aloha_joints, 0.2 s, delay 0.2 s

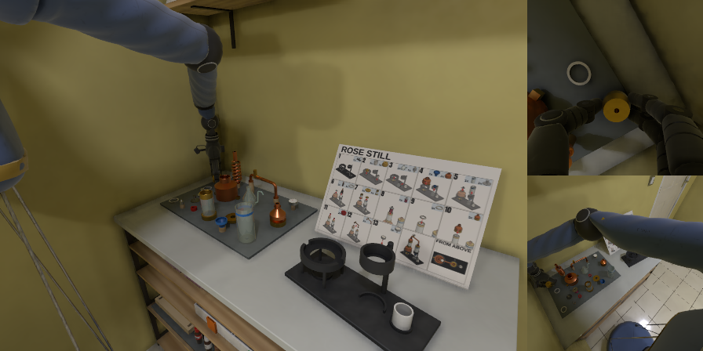R joints 79 -12 -117 48 -62 8 102, 850 229 39, 2 2 -100, 62 78 3, 39, tips 0 -31 176, 15 30 178, -15 30 178. Torso joints 843. Base. Camera 102 -747 535, 68 62 -38, 65 -75 -5
[1.380, -0.203, -2.043, 0.831, -1.090, 0.131, 1.784, 0.26, 0.000, -0.031, 0.176, 0.015, 0.030, 0.178, -0.015, 0.030, 0.178, 0.843, 0.000, 0.000, 0.000]

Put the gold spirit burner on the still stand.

[1.396, -0.194, -2.029, 0.854, -1.105, 0.128, 1.792, 0.16, 0.000, -0.022, 0.174, 0.015, 0.023, 0.176, -0.015, 0.022, 0.176, 0.843, 0.000, 0.000, 0.000]
